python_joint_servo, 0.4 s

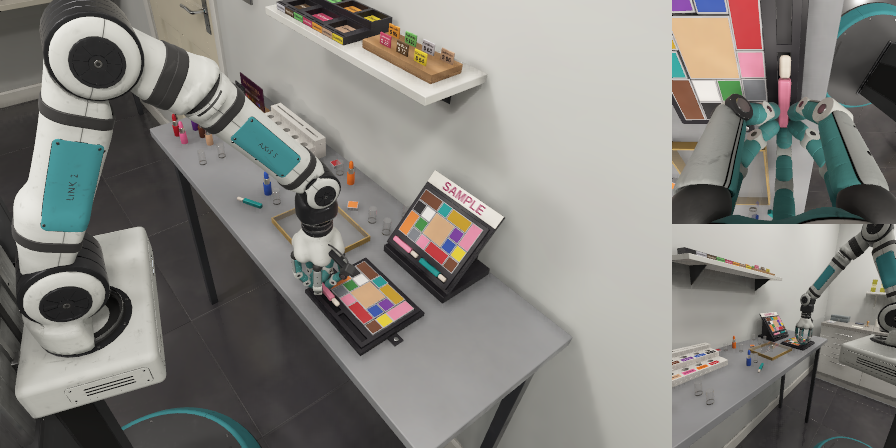R joints -7 17 125 0 38 -134, 480 52 48, 0 0 -100, -79 62 -1, 13, tips 0 -21 146, 18 -5 146, 7 9 146, -7 10 146, -12 -4 146. Torso joints 662. Base. Camera 278 -606 826, 25 70 -67, 94 -34 0
arm.servo_j([-0.125, 0.300, 2.180, -0.007, 0.657, -2.347])
arm.gripper.move(0.013)
arm.move_thumb(0.000, -0.021, 0.146)
arm.move_index(0.018, -0.005, 0.146)
arm.move_middle(0.007, 0.009, 0.146)
arm.move_ring(-0.007, 0.010, 0.146)
arm.move_little(-0.012, -0.004, 0.146)
torso.move(0.662)
base.move(0.000, 0.000, 0.000)

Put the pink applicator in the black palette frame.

arm.servo_j([-0.106, 0.317, 2.172, 0.065, 0.667, -2.442])
arm.gripper.move(0.000)
arm.move_thumb(0.000, -0.017, 0.144)
arm.move_index(0.014, -0.008, 0.145)
arm.move_middle(0.000, 0.006, 0.143)
arm.move_ring(-0.005, 0.006, 0.144)
arm.move_little(-0.008, 0.002, 0.143)
